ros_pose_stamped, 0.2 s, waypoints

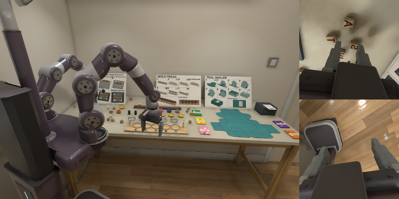R 285 -387 147, 0 1 -100, 0 -100 -1, 94. L 508 267 57, -1 -1 -100, 91 41 -1, 35. Base. Camera -384 -703 674, 82 41 -41, 45 -89 1
right_pose: {position: {x: 0.2855, y: -0.3865, z: 0.1466}, orientation: {x: -1.000, y: 0.000, z: 0.000, w: 0.003}}
right_gripper: {position: 0.0940}
left_pose: {position: {x: 0.5085, y: 0.2671, z: 0.0569}, orientation: {x: -0.543, y: -0.840, z: 0.006, w: 0.002}}
left_gripper: {position: 0.0351}
base: {forward: 0.0000, left: 0.0000, turn_left: 0.000}

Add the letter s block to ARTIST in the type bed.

right_pose: {position: {x: 0.2852, y: -0.3866, z: 0.1466}, orientation: {x: -1.000, y: 0.000, z: 0.000, w: 0.003}}
left_pose: {position: {x: 0.5217, y: 0.2737, z: 0.0509}, orientation: {x: -0.543, y: -0.840, z: 0.001, w: -0.001}}
